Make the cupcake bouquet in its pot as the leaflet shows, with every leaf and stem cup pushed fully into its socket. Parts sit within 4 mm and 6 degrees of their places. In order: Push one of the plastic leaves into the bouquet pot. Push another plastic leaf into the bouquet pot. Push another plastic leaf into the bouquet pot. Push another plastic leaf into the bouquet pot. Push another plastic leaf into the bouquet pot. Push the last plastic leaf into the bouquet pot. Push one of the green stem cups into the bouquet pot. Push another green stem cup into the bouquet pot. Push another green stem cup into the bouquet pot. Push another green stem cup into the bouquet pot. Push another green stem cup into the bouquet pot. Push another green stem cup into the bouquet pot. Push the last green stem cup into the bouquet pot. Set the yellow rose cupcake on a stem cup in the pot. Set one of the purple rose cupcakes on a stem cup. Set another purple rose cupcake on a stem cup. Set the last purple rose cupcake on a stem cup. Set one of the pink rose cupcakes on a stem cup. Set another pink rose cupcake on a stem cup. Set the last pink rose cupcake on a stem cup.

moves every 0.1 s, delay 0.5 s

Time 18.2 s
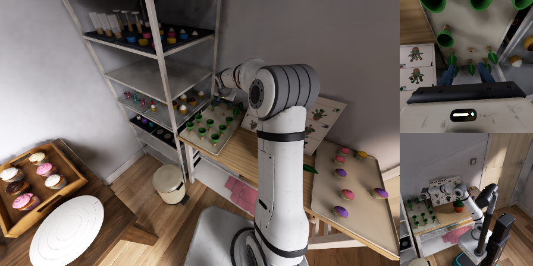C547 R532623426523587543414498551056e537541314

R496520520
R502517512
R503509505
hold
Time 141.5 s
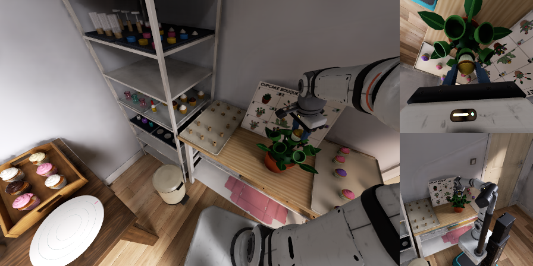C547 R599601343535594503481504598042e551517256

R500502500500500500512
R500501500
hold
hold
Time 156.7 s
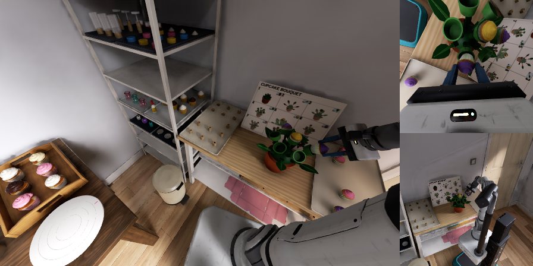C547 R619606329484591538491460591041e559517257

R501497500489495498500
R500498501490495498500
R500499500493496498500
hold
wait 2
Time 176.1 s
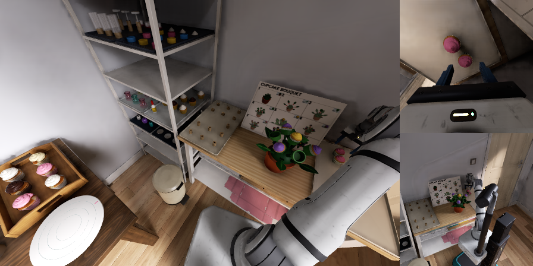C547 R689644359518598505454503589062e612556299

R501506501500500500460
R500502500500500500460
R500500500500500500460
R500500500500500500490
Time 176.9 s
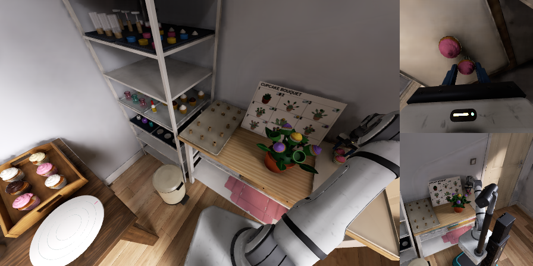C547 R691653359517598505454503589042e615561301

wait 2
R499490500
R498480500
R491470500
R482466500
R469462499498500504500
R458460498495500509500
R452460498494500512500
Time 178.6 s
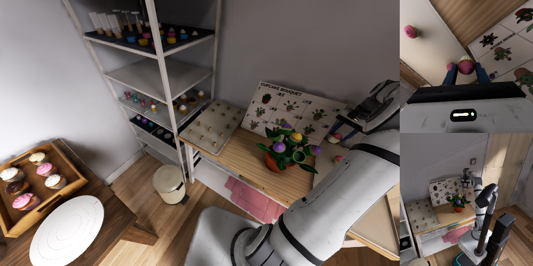C547 R657617357492599492454503589042e597542296

R462498494496500511500
R474507494497500506500
R485511496
R493508498
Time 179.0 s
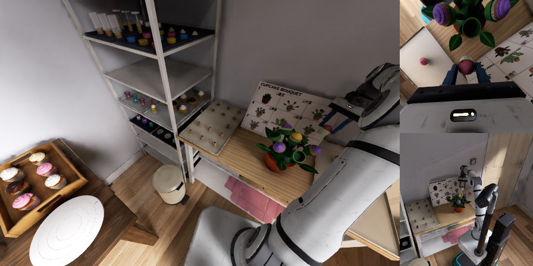C547 R633604356470594482454503589042e590538296

hold
hold
hold
R499502499
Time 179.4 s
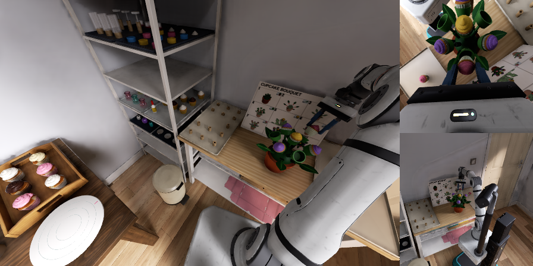C547 R621606353461589477453503588042e587536295

R497504498501501500500
R495506498
R493508497
R494508497
R495506498
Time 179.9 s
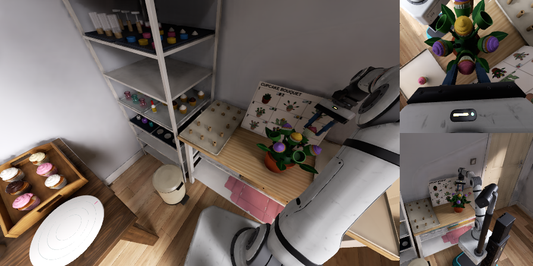C547 R621607353461589477453502588042e586535294

R497504499
R498503499500500500514
R499501499500500500512
hold
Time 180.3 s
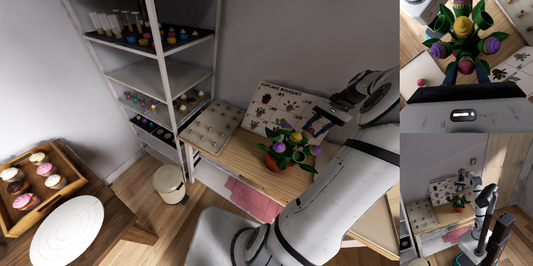C547 R619610352461590478454502589042e585534294

R500500500
hold
hold
hold
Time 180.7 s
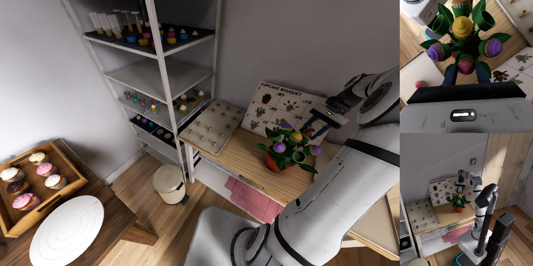C547 R617612351461590478454502589049e584534293

R505489502
R512479504500501499500
R526481504499507495500
R539490504499515490508
R549505501499521486500
R555518498499524484500
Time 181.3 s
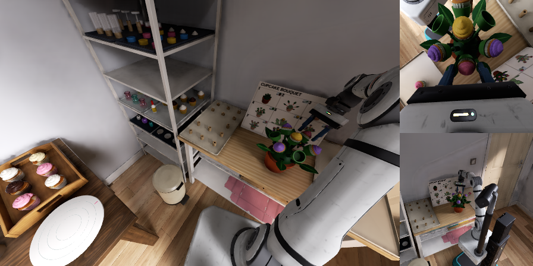C547 R617611352461589478454502589054e585534293

R557527496499525483500
R557533496498525483500
R556534494498525482500
R555535494499525482500
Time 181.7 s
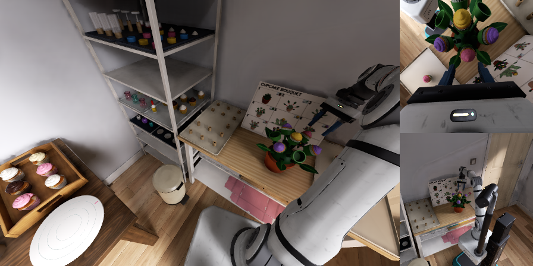C547 R631605354468593483469507595060e589536293

R552536493499525482500
R547537493499524483500
R537536494499519486500
R525533494499514489500
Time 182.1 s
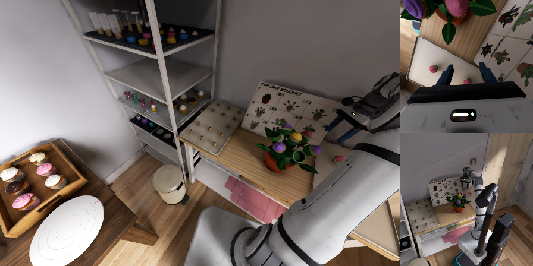C547 R655617353486598489508512599062e598541294

R514528496499508493500
R506521498
R502512499
hold
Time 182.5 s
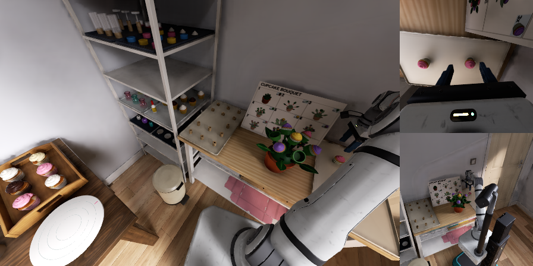C547 R677633350507599489545507589062e605548297

hold
hold
R501509499
R503519497
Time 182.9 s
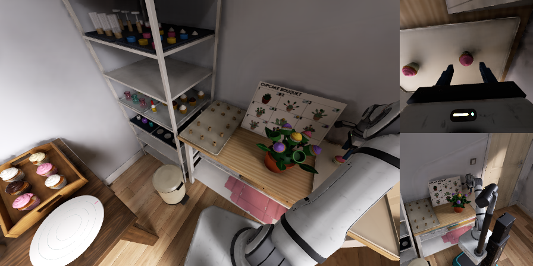C547 R682643349513598487554504584062e607551298

R504522497
R503518498500500500460
R501511498500500500460
R501506499500500500460
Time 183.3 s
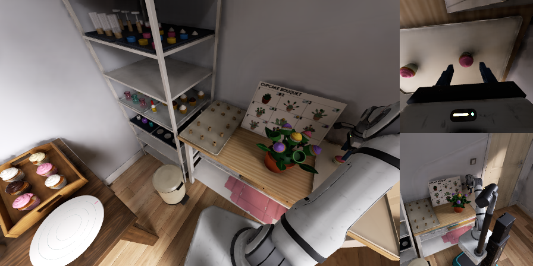C547 R683645349514598487553504584062e608552299

R501502500500500500460
R500500500500500500460
R500500500501500500490
R500500500501500500490
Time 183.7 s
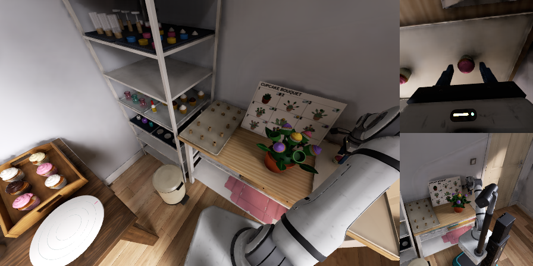C547 R684653348513598487554504584062e610555300

R500500500500500500490
hold
hold
hold
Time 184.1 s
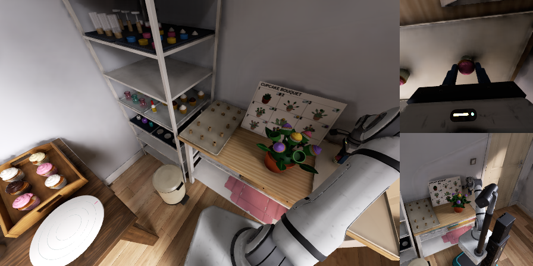C547 R684653347513598487554504584042e610555300

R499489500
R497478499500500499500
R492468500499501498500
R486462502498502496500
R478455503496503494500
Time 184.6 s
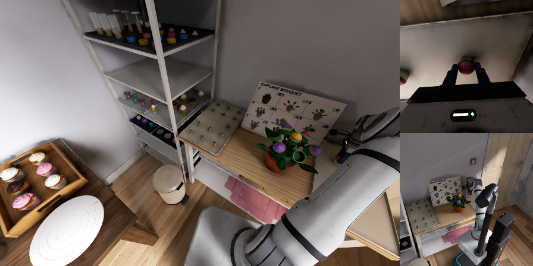C547 R684653347513598487554504584042e610555300

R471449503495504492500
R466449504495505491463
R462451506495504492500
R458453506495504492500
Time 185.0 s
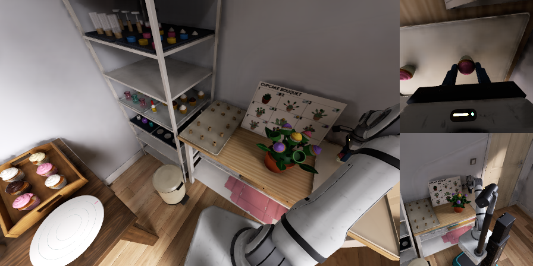C547 R681643348515598487554503584043e605548297

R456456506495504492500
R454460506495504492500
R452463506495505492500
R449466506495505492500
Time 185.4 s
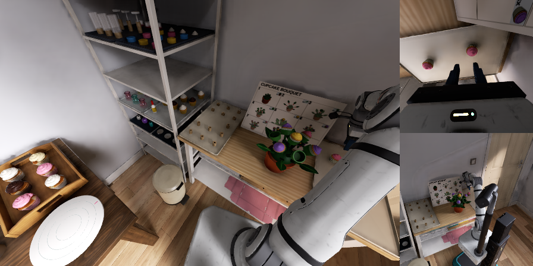C547 R668622349526594479560501580025e589536294

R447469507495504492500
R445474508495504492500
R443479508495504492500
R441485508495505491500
